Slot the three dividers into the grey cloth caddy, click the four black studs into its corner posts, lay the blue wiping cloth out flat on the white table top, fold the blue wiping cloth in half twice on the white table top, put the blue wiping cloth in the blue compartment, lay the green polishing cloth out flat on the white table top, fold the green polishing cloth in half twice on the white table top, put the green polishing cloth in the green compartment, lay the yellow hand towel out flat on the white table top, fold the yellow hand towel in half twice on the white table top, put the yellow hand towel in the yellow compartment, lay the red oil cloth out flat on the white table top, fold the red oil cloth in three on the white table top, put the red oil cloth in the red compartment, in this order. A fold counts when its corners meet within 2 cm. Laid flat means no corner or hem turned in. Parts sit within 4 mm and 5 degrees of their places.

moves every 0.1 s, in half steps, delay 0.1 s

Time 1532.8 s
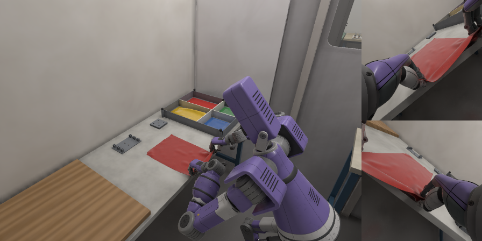C532 R547735528480597511415477548000t516544623i521555625m504550625r487548621e646687544 L515735483480595522565530430000t513459625i520450625m504449626r487453621e507723392

hold
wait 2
Rt501512495i499490496m500496497r500501500 Lt504480492i500512495m500507496r500499500
R500500502t500504498i500496498m500501498r500505501 Lt503490496i501504498m500501498r500494501
Rt499494501i500502500m500507500r500511501 L500498500t502502499i500494500m500494499r500489501
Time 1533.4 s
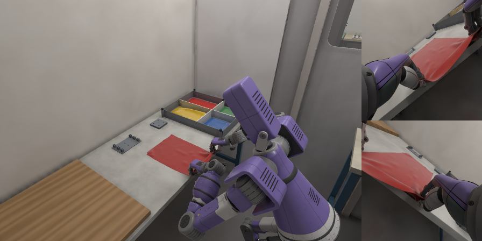C532 R547735528481598511415478548000t516544623i521555625m504550625r487548621e646687544 L515735483480595522565530430000t513459625i521450626m504449626r487453621e508723392

Rt499491502i500503500m500509500r500511500 Lt501507500i499491500m501492499r500492500
Rt499490502i500503500m500508501 Lt501509500i499492499m501493499r500492500
Rt500494501
R500498500t500498500m500501500 Lt500502500m500499500
